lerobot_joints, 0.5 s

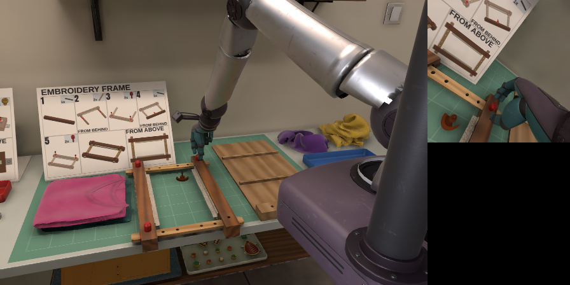R joints -22 65 -16 79 -19 1 45, 698 109 59, 3 0 -100, 99 -10 3, 31, tips 15 24 125, 24 70 125, 7 70 125, -10 41 66, -22 39 59. Torso joints 770. Base. Camera -244 441 538, 85 -35 -40, -37 -93 2
{"j1.pos": -21.9, "j2.pos": 64.9, "j3.pos": -16.3, "j4.pos": 78.9, "j5.pos": -19.1, "j6.pos": 1.4, "j7.pos": 44.6, "grip.pos": 33, "thumb_x.pos": 14.7, "thumb_y.pos": 23.6, "thumb_z.pos": 124.7, "index_x.pos": 23.5, "index_y.pos": 69.6, "index_z.pos": 125.3, "middle_x.pos": 6.6, "middle_y.pos": 70.2, "middle_z.pos": 125.1, "ring_x.pos": -9.8, "ring_y.pos": 40.7, "ring_z.pos": 65.5, "little_x.pos": -21.5, "little_y.pos": 39.4, "little_z.pos": 59.2, "t1.pos": 770.4, "forward.pos": 0.0, "left.pos": 0.0, "turn_left.pos": 0.0}

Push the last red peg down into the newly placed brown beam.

{"j1.pos": -21.1, "j2.pos": 61.4, "j3.pos": -15.1, "j4.pos": 80.4, "j5.pos": -19.7, "j6.pos": 3.2, "j7.pos": 43.5, "grip.pos": 32, "thumb_x.pos": 14.7, "thumb_y.pos": 23.0, "thumb_z.pos": 123.9, "index_x.pos": 23.6, "index_y.pos": 70.2, "index_z.pos": 125.3, "middle_x.pos": 6.6, "middle_y.pos": 70.6, "middle_z.pos": 125.0, "ring_x.pos": -9.8, "ring_y.pos": 40.6, "ring_z.pos": 65.4, "little_x.pos": -20.9, "little_y.pos": 39.4, "little_z.pos": 58.6, "t1.pos": 770.4, "forward.pos": -0.1, "left.pos": -0.1, "turn_left.pos": 0.0}
